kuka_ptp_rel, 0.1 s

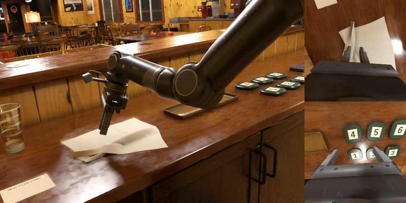R joints 54 25 46 21 -102 -4, 676 -370 174, 0 0 -100, 0 -100 0, 110. L joints 31 26 66 5 -88 64, 610 469 73, 15 35 -93, 93 -38 1, 26. Torso joints 898. Camera -162 820 422, 78 -55 -31, -59 -80 -7

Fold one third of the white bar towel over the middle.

L: PTP_REL {A1 -1.53, A2 -0.72, A3 3.62, A4 2.37, A5 -3.55, A6 0.69}
